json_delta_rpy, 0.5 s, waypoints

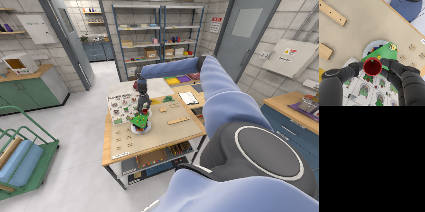R 748 -440 1082, 1 1 -100, -15 99 1, 41, tips 0 -32 176, 15 31 178, -15 32 178. Base. Camera 121 -65 1755, 57 -50 -65, -66 -75 0

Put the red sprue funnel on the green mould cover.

{"arm": {"position": {"x": 29.5, "y": 53.4, "z": -23.8}, "rotation": {"roll": 0.0, "pitch": 0.1, "yaw": 2.5}, "grip": 0.18, "thumb": {"thumb_x": 0.0, "thumb_y": 10.8, "thumb_z": -2.9}, "index": {"index_x": 0.0, "index_y": -9.2, "index_z": -2.0}, "middle": {"middle_x": 0.0, "middle_y": -9.3, "middle_z": -2.0}}}
